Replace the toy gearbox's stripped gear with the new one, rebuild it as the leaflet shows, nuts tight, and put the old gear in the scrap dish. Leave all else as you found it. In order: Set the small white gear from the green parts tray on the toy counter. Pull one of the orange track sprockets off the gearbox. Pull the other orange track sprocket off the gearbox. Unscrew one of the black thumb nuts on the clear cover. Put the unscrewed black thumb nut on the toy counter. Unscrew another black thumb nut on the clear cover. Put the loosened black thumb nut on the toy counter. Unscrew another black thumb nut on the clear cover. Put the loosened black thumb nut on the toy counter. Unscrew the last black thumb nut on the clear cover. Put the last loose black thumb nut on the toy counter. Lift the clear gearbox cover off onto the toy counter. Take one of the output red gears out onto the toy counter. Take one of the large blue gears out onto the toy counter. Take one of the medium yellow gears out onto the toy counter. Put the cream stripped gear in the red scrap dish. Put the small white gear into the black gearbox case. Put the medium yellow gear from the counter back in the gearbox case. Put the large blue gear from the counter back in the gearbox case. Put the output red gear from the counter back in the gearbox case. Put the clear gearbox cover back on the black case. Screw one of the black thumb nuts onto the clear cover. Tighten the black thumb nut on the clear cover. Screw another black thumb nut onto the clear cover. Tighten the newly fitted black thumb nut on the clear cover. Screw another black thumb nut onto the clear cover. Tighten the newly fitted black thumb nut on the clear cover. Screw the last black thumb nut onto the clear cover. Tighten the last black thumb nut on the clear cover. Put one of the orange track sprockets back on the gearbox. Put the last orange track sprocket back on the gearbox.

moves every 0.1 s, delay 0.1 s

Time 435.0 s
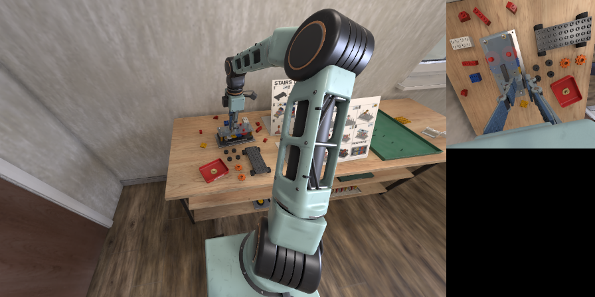C548 R509617393502600499525499403032e536517316 E492548

R487518473
R490527479
R494532486
R497531491
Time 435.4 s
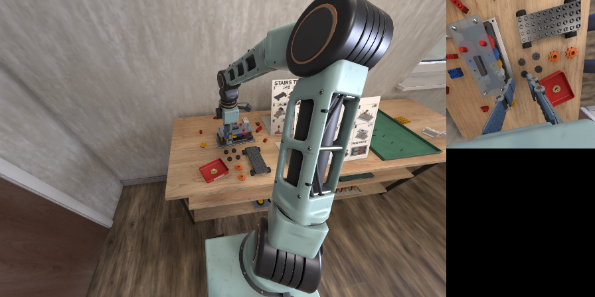C548 R503625381502600499525499403033e533513311 E492548

R498526496
R499521499
R500514501
R501509500
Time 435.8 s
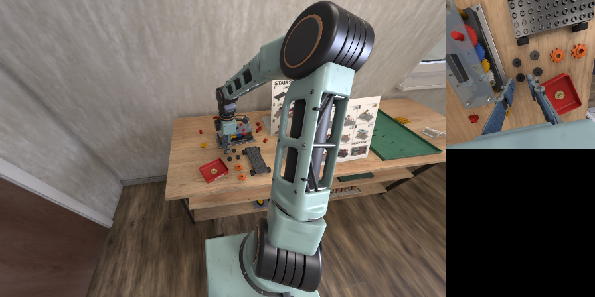C548 R502637378502600499525498403033e533516315 E492548

R500505500
R500503500
R500504500
R500506500
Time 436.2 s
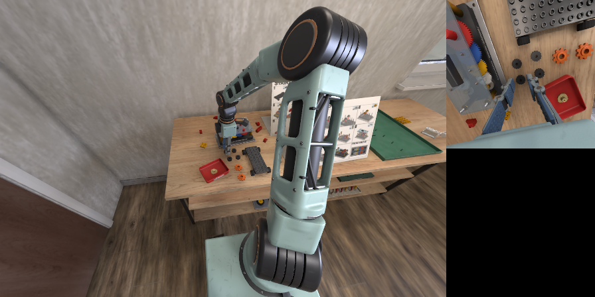C548 R502639378502600499525498403033e533517317 E492548

R500505500
R500503500
hold
hold
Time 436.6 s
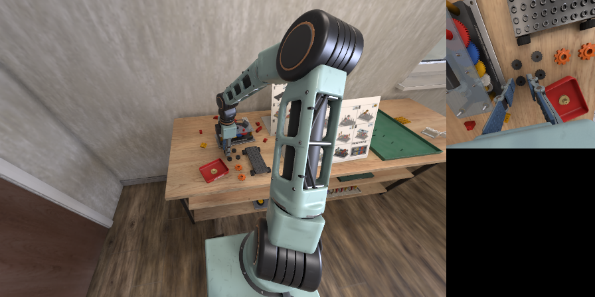C548 R502641378502600499525498403033e533518318 E492548

hold
hold
hold
R500500500500500500477
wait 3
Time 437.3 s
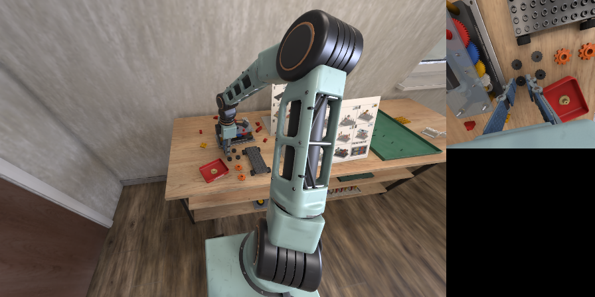C548 R502641378502600499525498403024e533518318 E492548

hold
hold
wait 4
R500496500
R500491500
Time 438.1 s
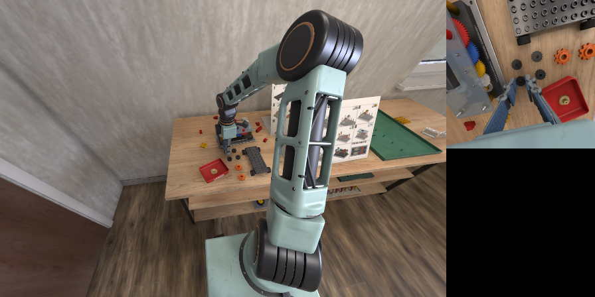C548 R502641378502600499525498403023e533518318 E492548

R500484500
R500478500500499500500
R499470501500495500500
R499468502499491500500
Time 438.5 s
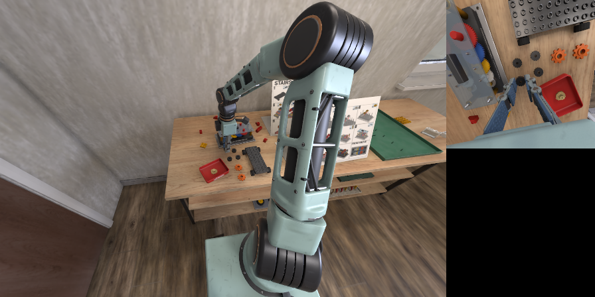C548 R502635378502600499526499403023e533516314 E492548

R498473503499487500500
R498480504500484500500
R498485505500482500500
R498489505500482500500
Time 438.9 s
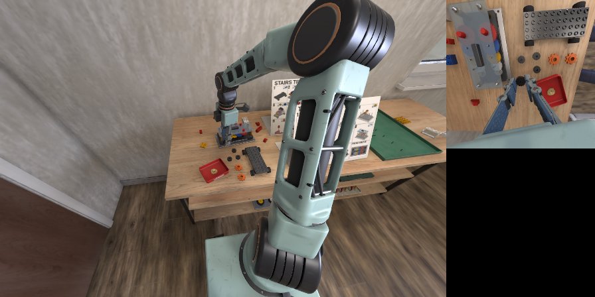C548 R501623380502600499543498410023e534513310 E492548

R499492504500482500500
R499493504500482500500
R498494505500483500500
R498495505500483500500
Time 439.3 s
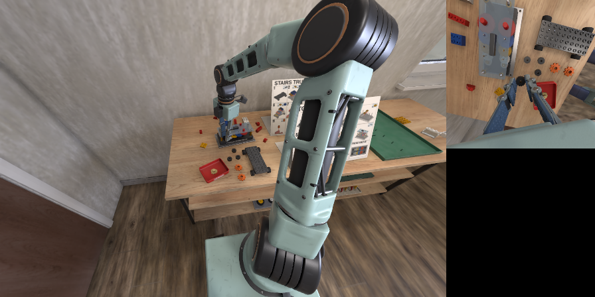C548 R500618382502600500567498426023e536514311 E492548

R498496505500482500500
R498498505500482500500
R497499506500482500500
R497499507500483500500
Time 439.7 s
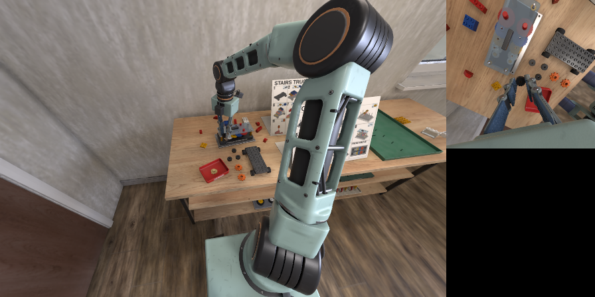C548 R499617385502600500585498447023e537515313 E492548

R498499507500483500500
R498499507501482500500
R498499507501482500500e507507508
R498499508500482500500
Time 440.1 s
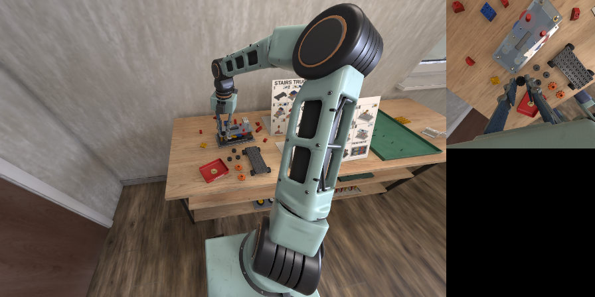C548 R498616388502600501596498472023e539517316 E492548

R498499509500482500500
R497500508500483500500
R496500509500483500500
R496500509500484500500
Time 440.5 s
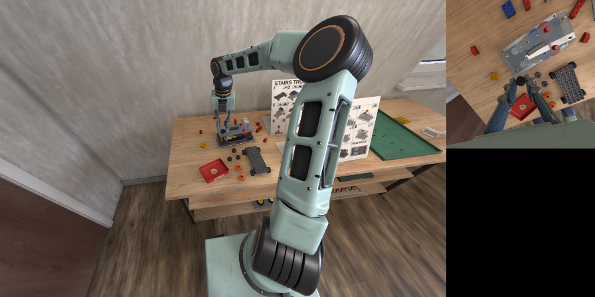C548 R497616392502600502600498499023e541521320 E492548

R497501508500487500500
R498501506501490500500
R499500504501492500500
R500500503500495500500
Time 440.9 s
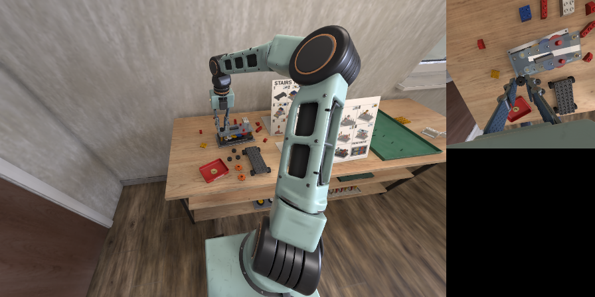C548 R495616395502600502598498520023e542524323 E492548

R500501501
R500503500
R500505500
R500507501
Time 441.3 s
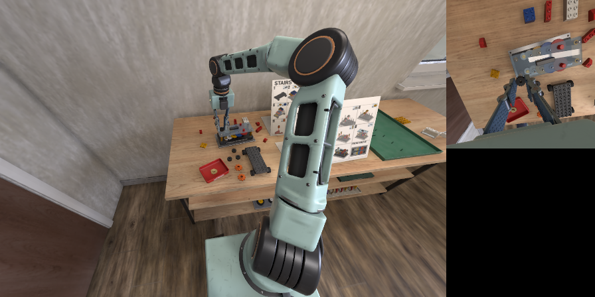C548 R495617396501600502597498524023e542525324 E492548

R500507500
R500507500
R500506500
R500504500
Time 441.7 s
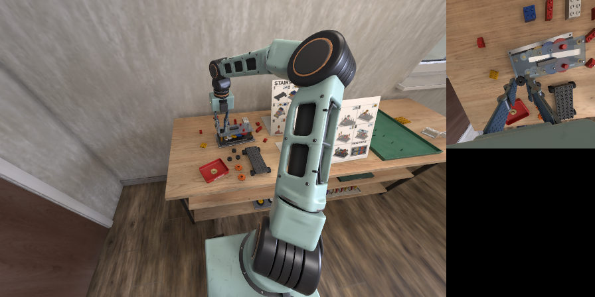C548 R495620396501600502597498524023e542526325 E492548

hold
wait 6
R499501500
hold
R500502500
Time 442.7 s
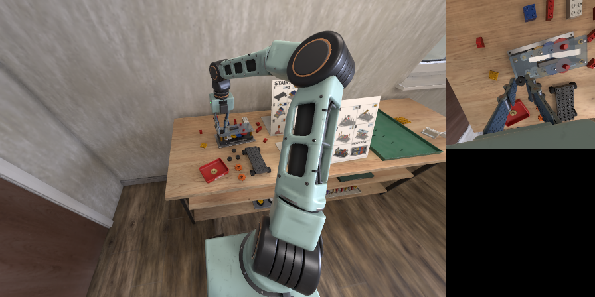C548 R495621396501600502597498524023e542526326 E492548

R501502500
R501502500
R500502500
R500503500
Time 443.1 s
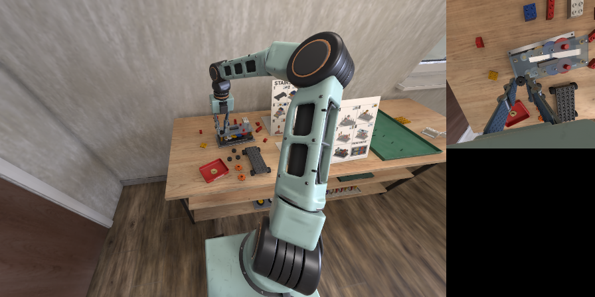C548 R495622396501600502597498524023e542527326 E492548

R500503500
hold
hold
hold
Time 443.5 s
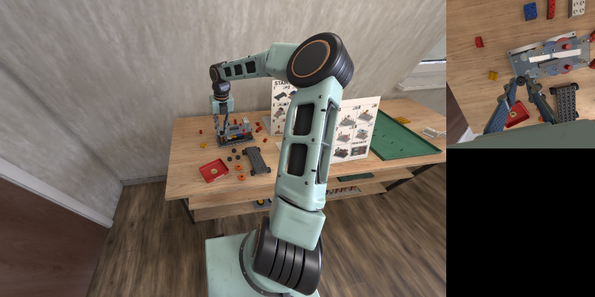C548 R495623396501600502597498524023e542527326 E492548

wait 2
R501501500500505500500
R501501500500511500500
R500501500500520500500
R500501500500529500500
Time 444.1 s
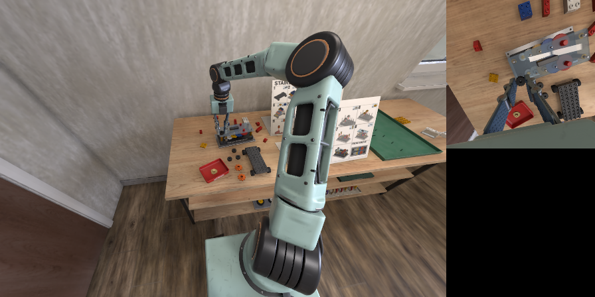C548 R495623396501600502599498512023e541527326 E492548

R500501500500539500500
R500501500500545500500
R500500500500547500500
R500501500500549500500
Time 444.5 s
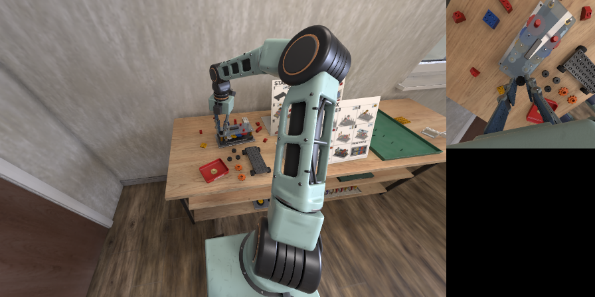C548 R496623396502600501588498453023e537524324 E492548

R500501500500549500500
R500501500500548500500
R500501500500548500500
R499501500500549500500
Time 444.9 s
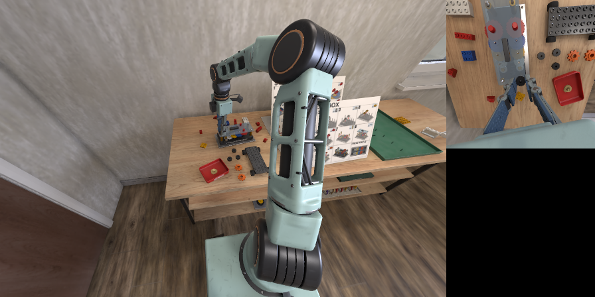C548 R496623395502600499532499405023e531521322 E492548

R499501500500549500500
R499501500500549500500
R499501500499549500500
R499501500499549500500
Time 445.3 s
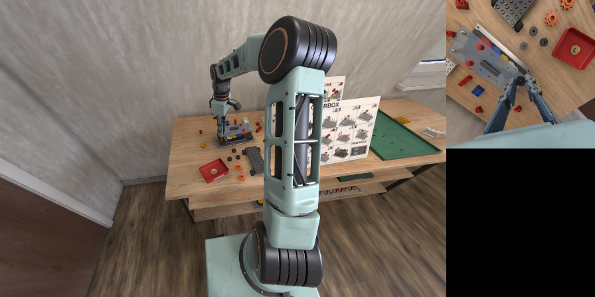C548 R495623394501600498459499409023e525520320 E492548

R499501501500549500500
R499501501500550500500
R499501501500549500500
R499502501500549500500e493500499
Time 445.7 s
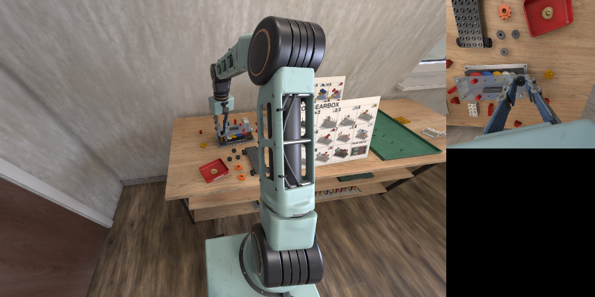C548 R494623394499600498407498462023e520519319 E492548

R500501501500550500500
R500501501500549500500
R500501501500549500500
R500501501500549500500
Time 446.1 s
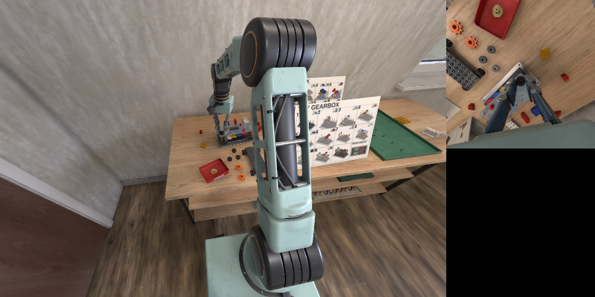C548 R494623394498600499407498536023e516519318 E492548

R500501501500549500500
R500501501500549500500
R500502501500549500500
R500502501500550499500
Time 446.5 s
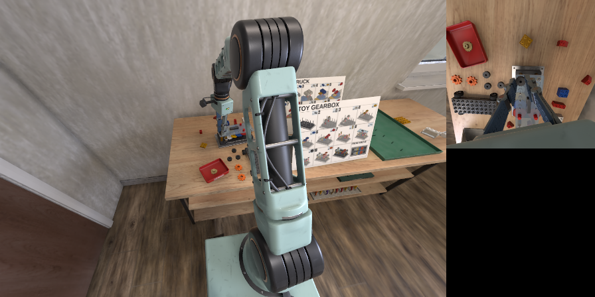C548 R493623395497600501456498590023e511518317 E492548

R500502501500549499500
R501502501500550500500
R500502500500550500500
R500502500500549499500
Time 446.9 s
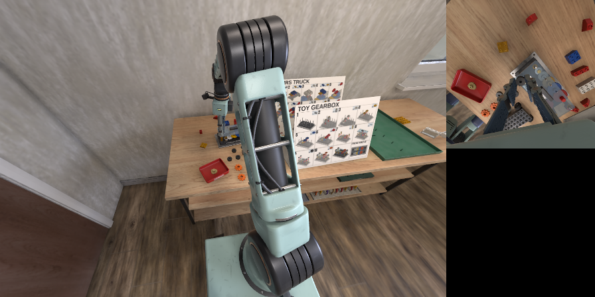C548 R494623396498600502531498595023e506519316 E492548

R500502500500548499500
R500502500500547500500
R500501500500541500500
R500501500500533500500
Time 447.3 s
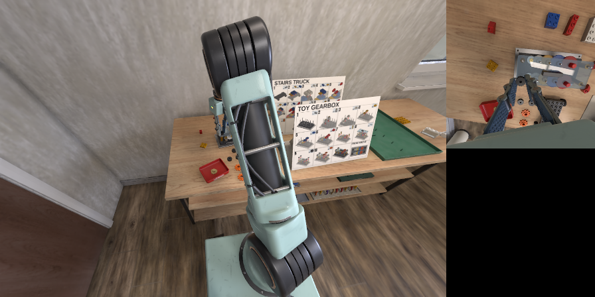C548 R495623396500600503586498551023e501519315 E492548

R500501500500523500500
R500501500499515500500
hold
R500501500500502500500
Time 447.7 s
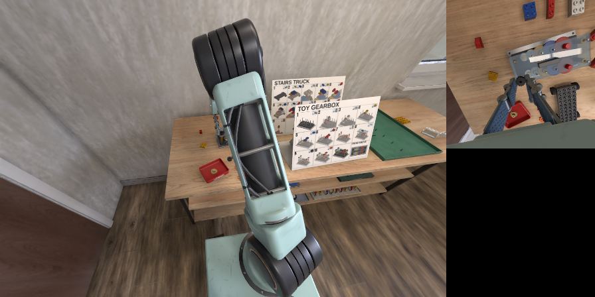C548 R495623396501600502598498522023e498520314 E492548

hold
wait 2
R500501500500500500514
R500501500500500500510
hold
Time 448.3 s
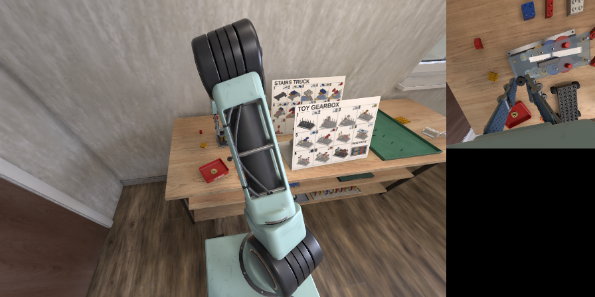C548 R495623396501600502598498521025e498520314 E492548

hold
hold
hold
R500500500500495500500
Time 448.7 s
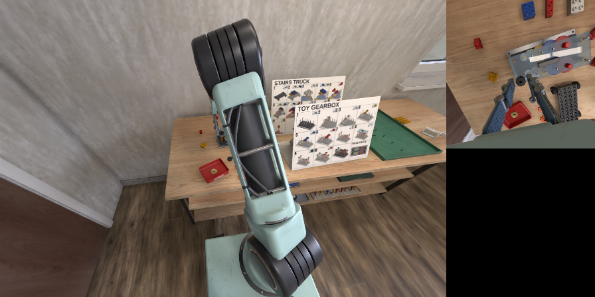C548 R495623396501600502598498521033e498520314 E492548

R500500500500488500500
R501500500500479500500
R501500500500471500500
R500500500500461500500
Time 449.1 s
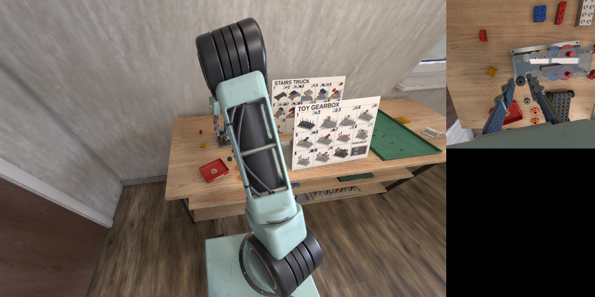C548 R495623396501600502590498544033e499520314 E492548

R500500500500454500500
R500500500500452500500
R500500500500451500500
R499500500500450500500
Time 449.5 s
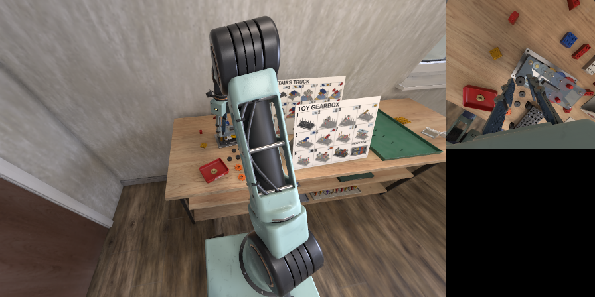C548 R494623396499600502541498591033e504519315 E492548

R500500500500451500500
R500500500500451500500
R500500500500451500500
R500500500500451500500
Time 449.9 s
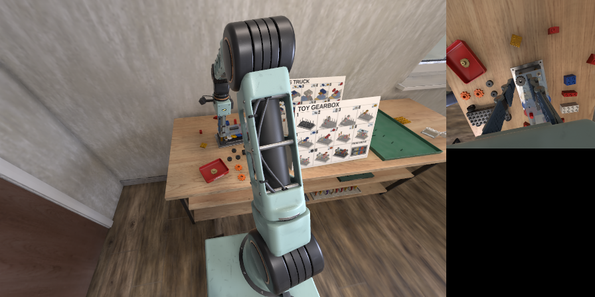C548 R493623395498600501466498594033e508518316 E492548

R500500500500451500500e515500504
R500500500500451500500
R500500500500450500500
R499500500499450500500
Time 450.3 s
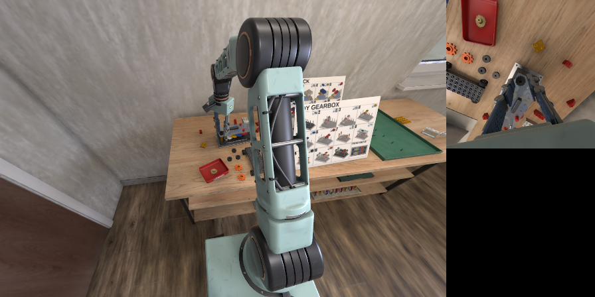C548 R494623395498600500411498545033e514518317 E492548

R500501500499451500500
R500501500500450500500
R500500499500451500500
R500500500500451500500
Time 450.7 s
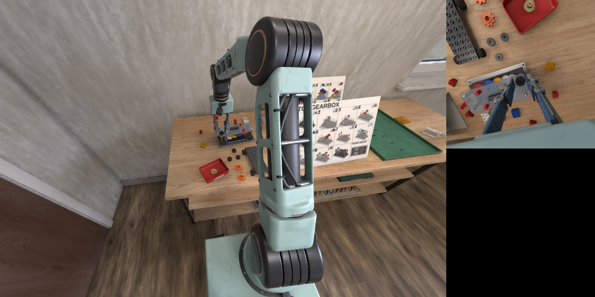C548 R494623394499600498404499471033e519519319 E492548

R500500501499450500500
R500500500499451500500
R500500499500451500500
R500500499500452500500
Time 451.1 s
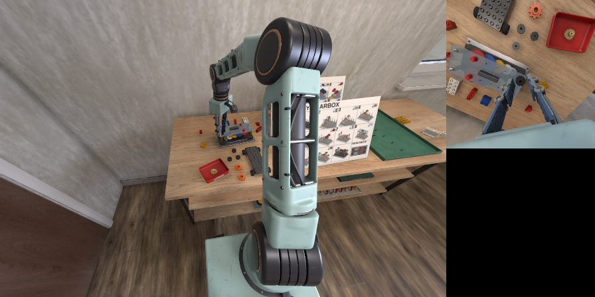C548 R495623394501600497451498413033e524520320 E492548

R500500500500452500500
R500500501500451501500
R500500500500450500500
R500500500500451500500
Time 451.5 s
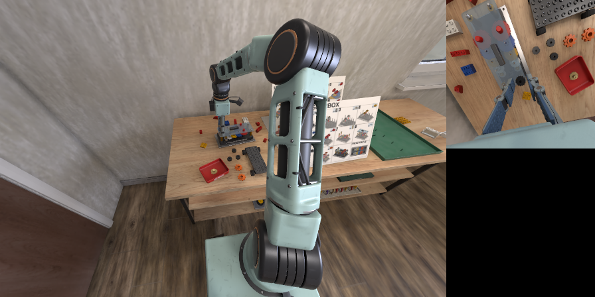C548 R496623395502600499524498403033e529521322 E492548

R500500499500451500500
R501500500500451500500e516506505
R500500500500451500500
R500501501500451500500
